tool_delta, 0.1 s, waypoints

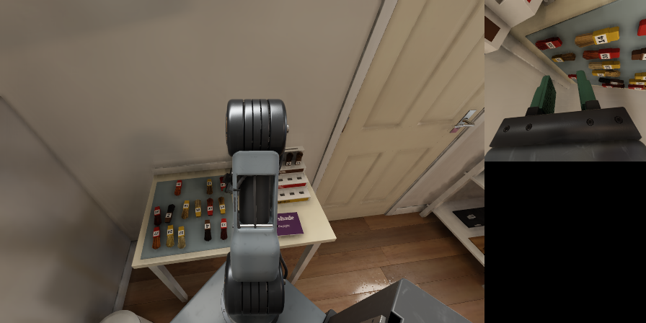R -54 646 521, -40 81 42, -22 36 -91, 36. Base. Head -48 44. Camera 783, 0 70 72, 100 0 0

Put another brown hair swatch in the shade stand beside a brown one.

R487534506487508466500 B501500499 E498501
